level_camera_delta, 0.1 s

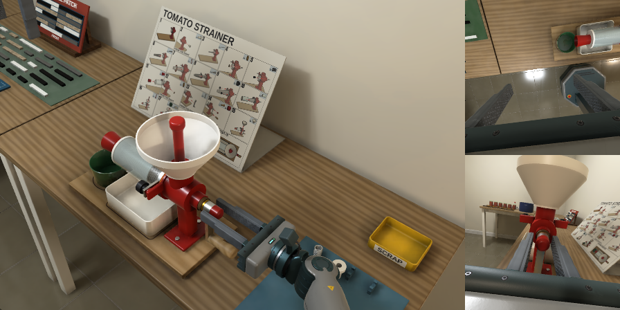R -25 731 674, -76 0 65, 65 0 76, 38. L -466 446 960, 0 100 0, 76 0 -65, 128. Base. Camera 888, 1 65 76, 100 -2 0

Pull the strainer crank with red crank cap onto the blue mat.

R495500504500500500500 L500500500500500500500
